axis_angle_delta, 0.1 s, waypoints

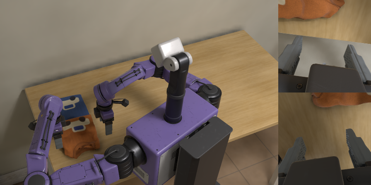R 342 95 132, 1 0 -100, 93 -36 1, 74. L 420 299 132, 1 0 -100, -93 36 -1, 77. Base. Camera -578 780 1466, 51 -49 -70, -67 -74 3

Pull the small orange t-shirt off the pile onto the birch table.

right position: 0.6 2.4 -3.0; rotation: 0.83 0.55 -0.08 0.6; gripper: 6.0
left position: -0.9 -1.6 -3.0; rotation: 0.67 0.74 -0.03 0.4; gripper: 6.6
base: 0.0 0.0 0.0
